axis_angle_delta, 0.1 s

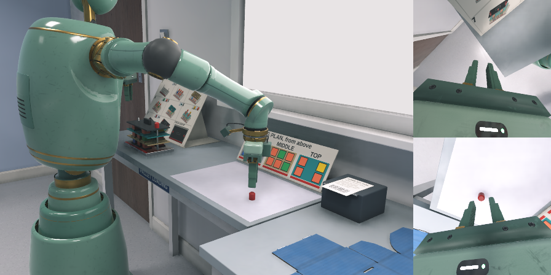R 333 -593 56, 0 1 -100, 73 68 1, 31. L 402 400 156, 1 0 -100, -77 -64 -1, 20. Base. Camera -352 -1349 441, 55 79 -25, 82 -57 0

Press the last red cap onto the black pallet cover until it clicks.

right position: 0.0 0.0 0.0; rotation: -0.60 0.54 0.59 0.2
left position: 0.0 0.0 0.0
base: 0.0 0.0 0.0
